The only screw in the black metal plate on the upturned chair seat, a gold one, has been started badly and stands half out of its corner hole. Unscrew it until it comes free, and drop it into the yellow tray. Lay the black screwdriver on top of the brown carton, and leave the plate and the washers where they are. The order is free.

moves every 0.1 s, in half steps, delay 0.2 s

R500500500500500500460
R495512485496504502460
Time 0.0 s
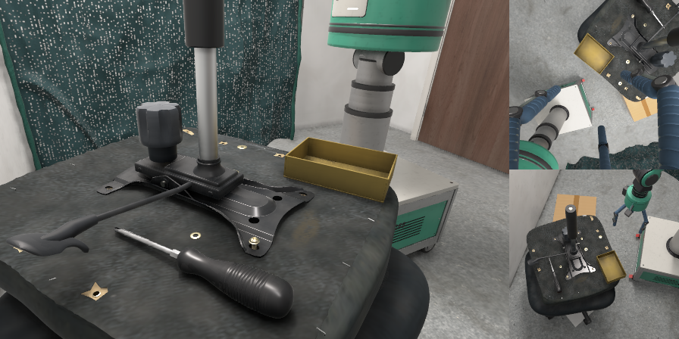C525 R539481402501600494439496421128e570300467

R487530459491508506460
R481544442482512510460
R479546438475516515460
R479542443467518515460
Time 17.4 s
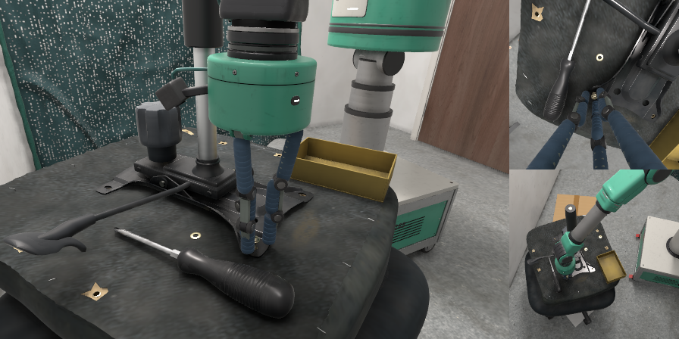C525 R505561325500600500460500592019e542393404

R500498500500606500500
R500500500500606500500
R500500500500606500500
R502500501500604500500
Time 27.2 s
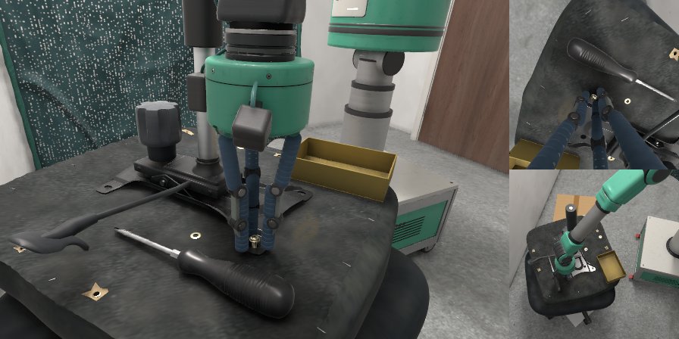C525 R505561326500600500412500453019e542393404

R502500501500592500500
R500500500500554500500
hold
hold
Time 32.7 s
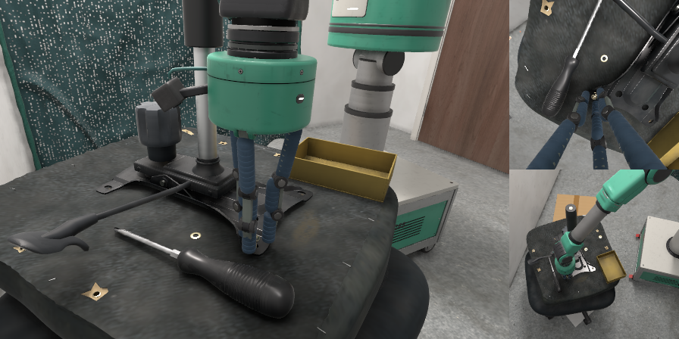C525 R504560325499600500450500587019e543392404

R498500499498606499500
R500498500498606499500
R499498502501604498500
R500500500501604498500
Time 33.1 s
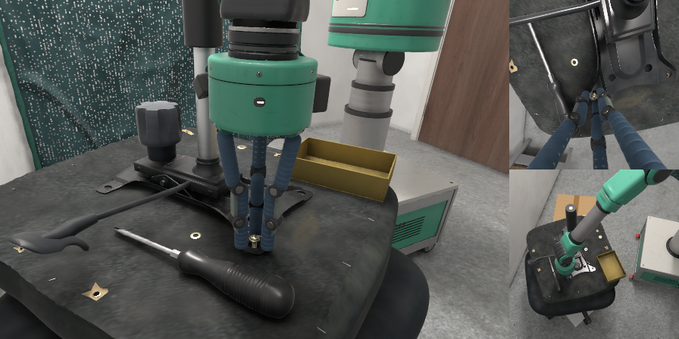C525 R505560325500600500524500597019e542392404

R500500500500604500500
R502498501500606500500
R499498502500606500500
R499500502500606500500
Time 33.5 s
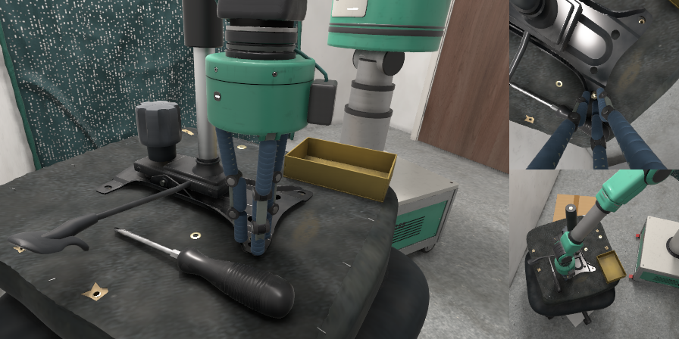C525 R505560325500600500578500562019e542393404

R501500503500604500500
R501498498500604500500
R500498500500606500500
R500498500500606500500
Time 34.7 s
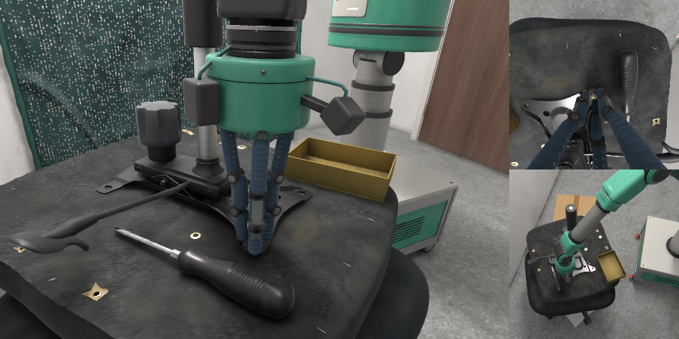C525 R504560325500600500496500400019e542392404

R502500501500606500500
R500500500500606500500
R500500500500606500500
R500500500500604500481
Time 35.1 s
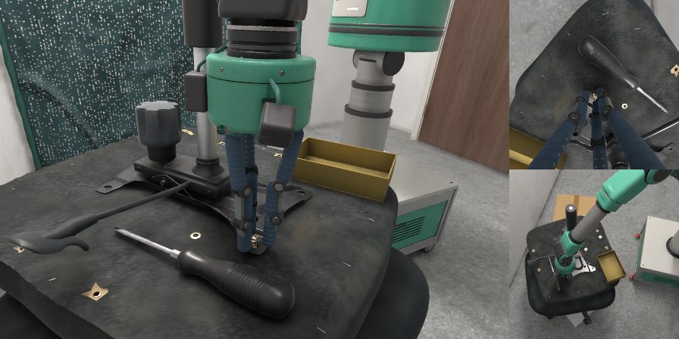C525 R505560326500600500422500437019e542392404

R500500500500604500500
R500498500500594500500
R500498500500556500500
hold
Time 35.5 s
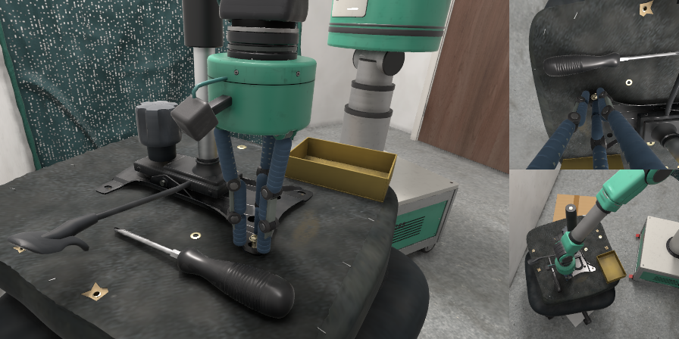C525 R505560325500600500400500507018e542392404

hold
hold
hold
R500498500500458500500
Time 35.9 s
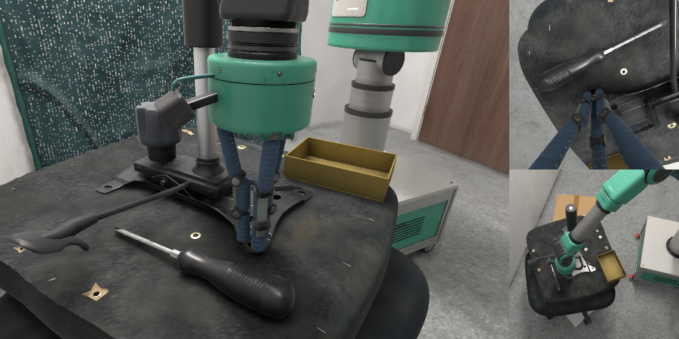C525 R505560326500600500403500523011e542392404

R500498500500416500500
R500498500500396500500
R500498500500394500500
R500498500500394500500
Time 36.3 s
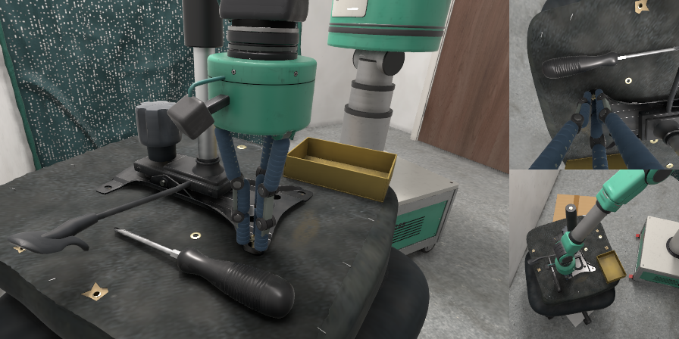C525 R505560325500600500401500485011e542392404

R500498500500396500500
R500498500500394500500
R500498500500394500500
R500498500500394500500
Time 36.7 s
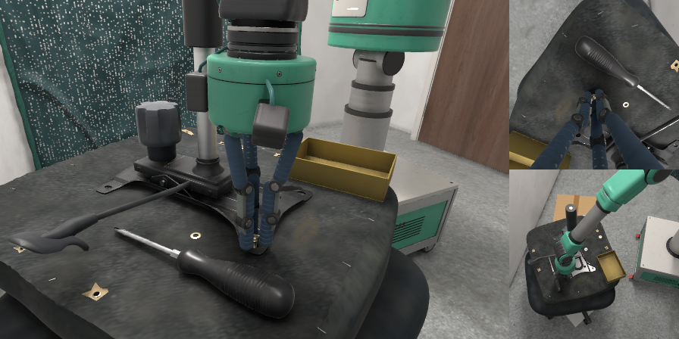C525 R505560325500600500447500415011e542392404

R500498500500394500500
R500498500500394500500
R500498500500396500500
R500498500500394500500
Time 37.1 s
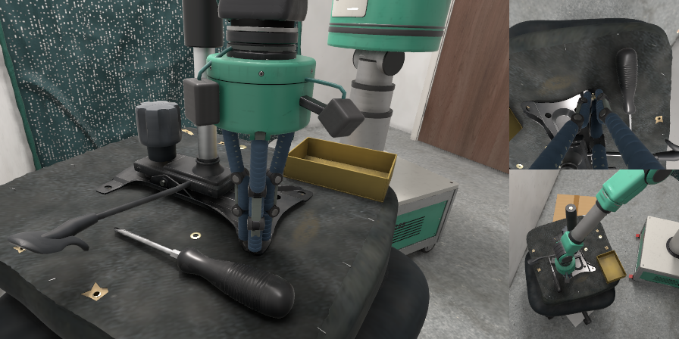C525 R505560326500600500520500402011e542392404

R500498500500394500500
R500498500500394500500
R500498500500396500500
R500498500500396500500
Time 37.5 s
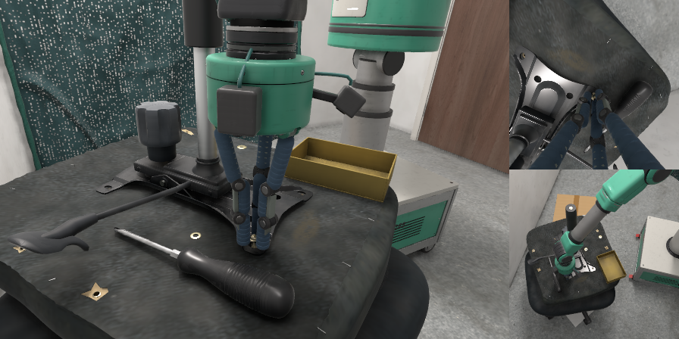C525 R505560326500600500582500442011e542393404

R500498500500396500500
R500498500500394500500
R500498500500394500500
R500498500500394500500
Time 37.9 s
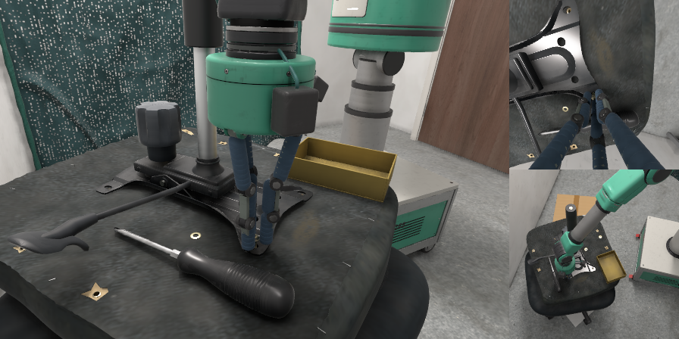C525 R505560326500600500600500504011e542393404

R500498500500396500500
R500498500500396500500
R500498500498394499500
R500498500498394499500
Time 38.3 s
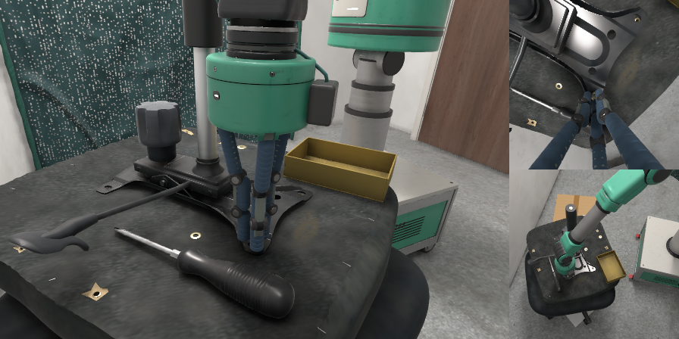C525 R505560326500600501562500578011e542393404

R500498500500396500500
R500498500499394502500
R500498500500394500500
R500498500500394500515
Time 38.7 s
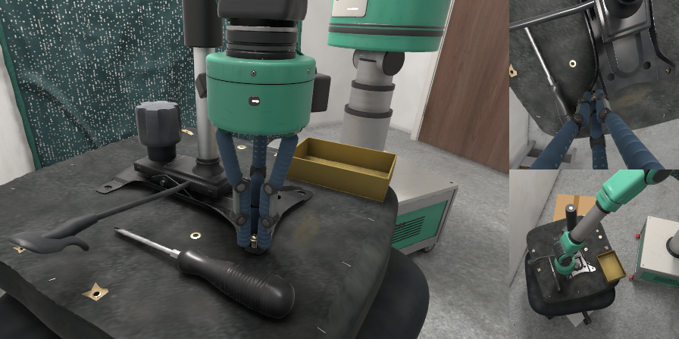C525 R505560326500600500491500600011e542392404

R500498500500396500508
R500498500498408499500
R500498500500444500500
hold
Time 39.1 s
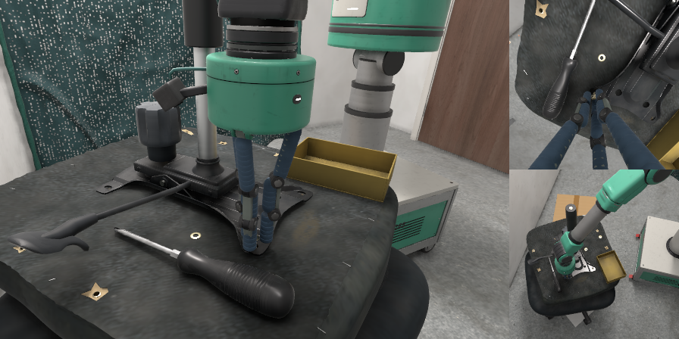C525 R505560325500600500432500574019e542393404

hold
hold
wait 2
R500498500500542500500
R500498500500584500500
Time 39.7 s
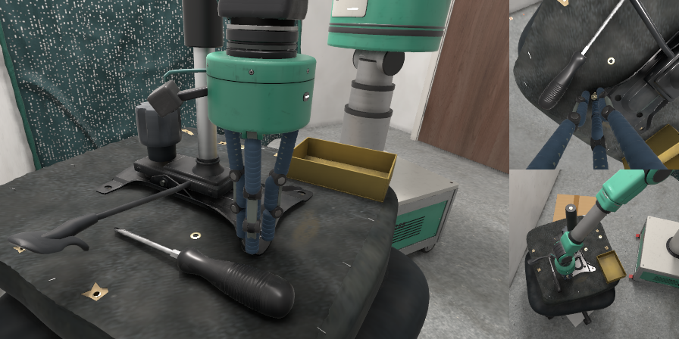C525 R505560325500600500422500562019e542392404

R500500500500604500500
R500500500500606500500
R500500500500606500500
R500498500500606500500
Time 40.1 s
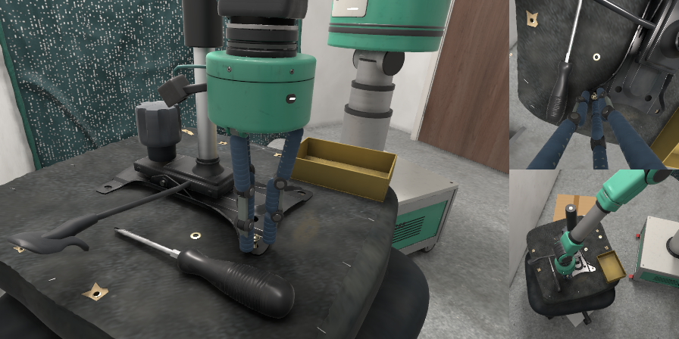C525 R505560325500600500467500594019e542392404

R502500501500606500500
R500500500500604500500
R500498500500604500500
R500498500500604500500
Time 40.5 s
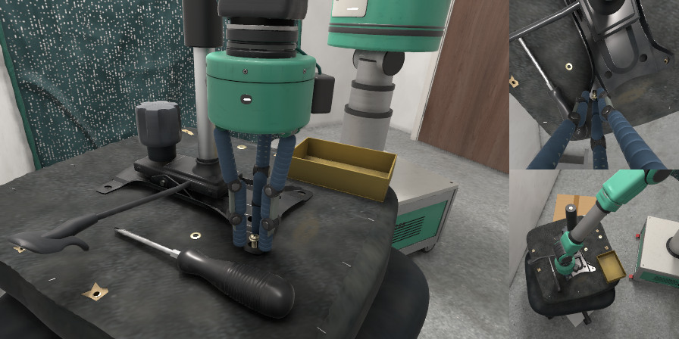C525 R505560325500600500542500591019e542392404

R502498501500606500500
R500500500500606500500
R499500502500606500500
R499500502500604500500
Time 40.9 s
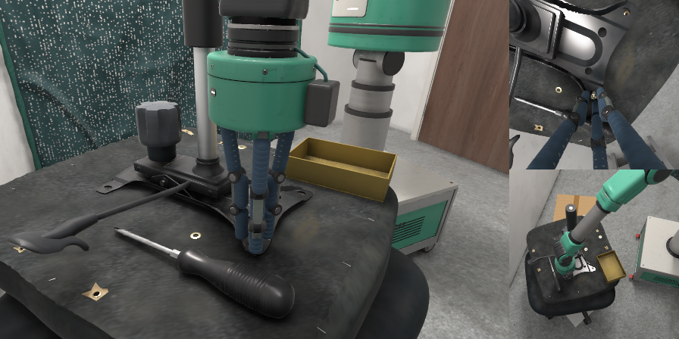C525 R505560325500600500593500538019e542392404

R500500500500604500500
R500498500498606499500
R500498500498606499500
R500498500500604500500
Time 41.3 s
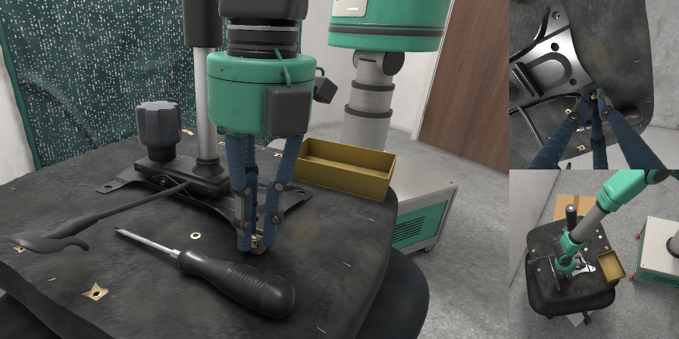C525 R505560325500600500593500464019e542392404

R500500500500604500500
R500500500500606500500
R500498500500606500500
R500500500500606500500
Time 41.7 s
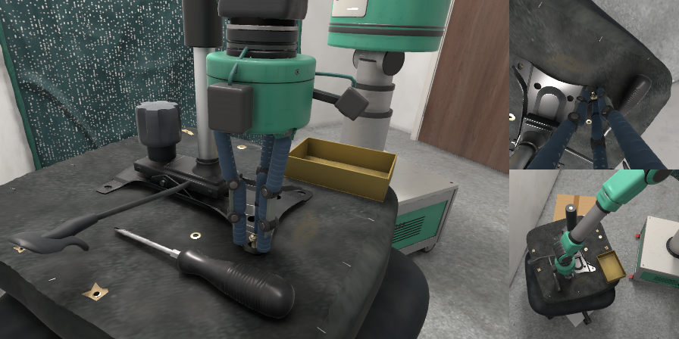C525 R505560325500600500543500410019e542392404

R502500501500606500500
R502500501500606500500
R500500500500604500500
R500498500500604500500
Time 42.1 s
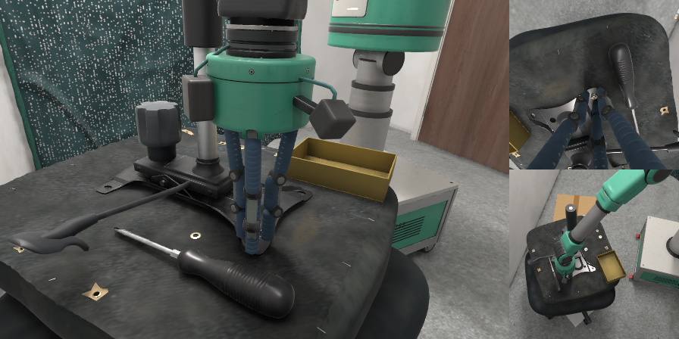C525 R505560326500600500468500405019e542392404

R500498500500604500500
R500500500500606500500
R500500500500606500481
R500500500500604500500
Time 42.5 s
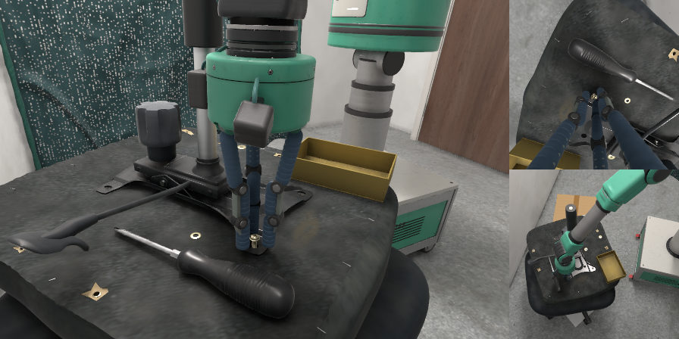C525 R505560325500600500412500453019e542392404

R500498500500592500500
R500498500500554500500
R500498500500520500500
hold
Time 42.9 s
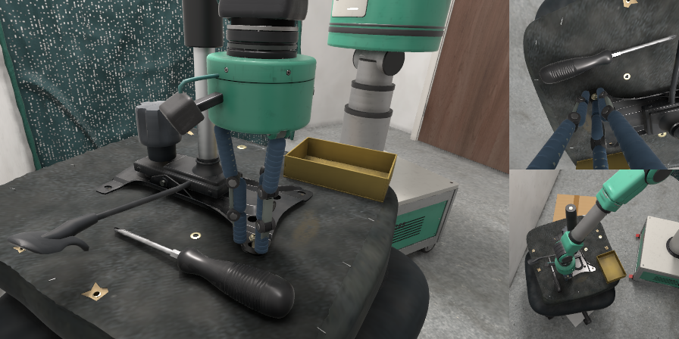C525 R505560325500600500402500519018e542392404

hold
hold
hold
R500500500500458500500
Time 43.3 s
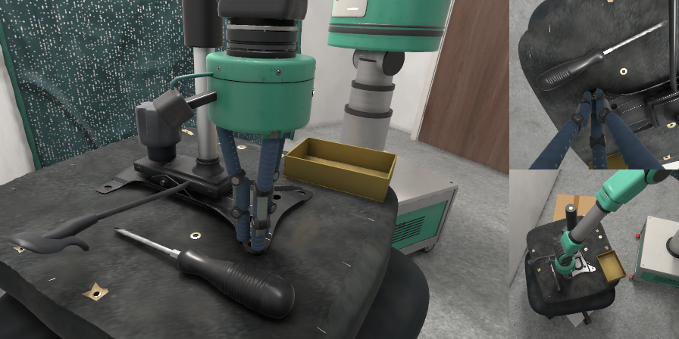C525 R505560326500600500403500523011e542392404

R500498500500416500500
R500498500500396500500
R500498500500394500500
R500498500500394500500
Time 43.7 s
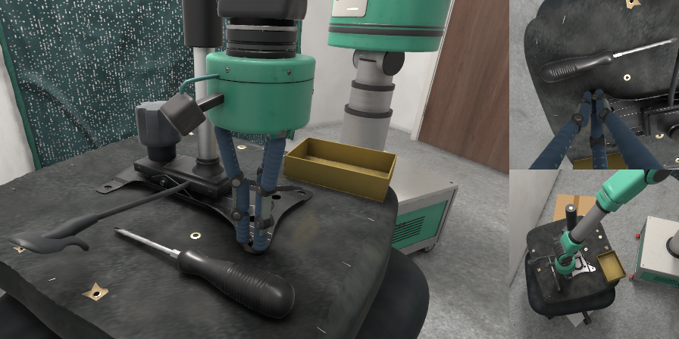C525 R505560326500600500401500485011e542392404

R500498500499394502500
R500498500499396502500
R500498500500396500500
R500498500500396500500
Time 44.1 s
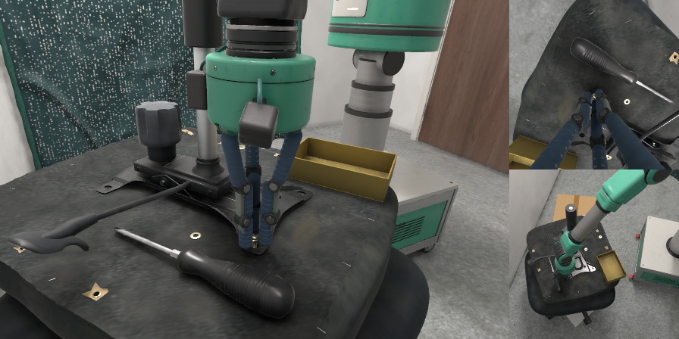C525 R505560326500600500439500421011e542392404

R500498500500394500500
R500498500500394500500
R500498500500394500500
R500498500500394500500
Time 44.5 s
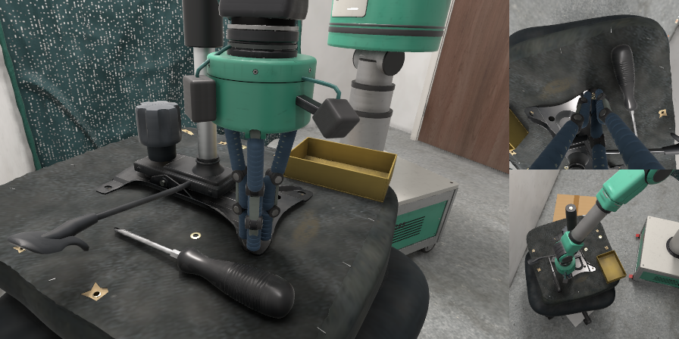C525 R505560325500600500501500400011e542392404

R500498500500394500500
R500498500500396500500
R500498500500396500500
R500498500500394500500
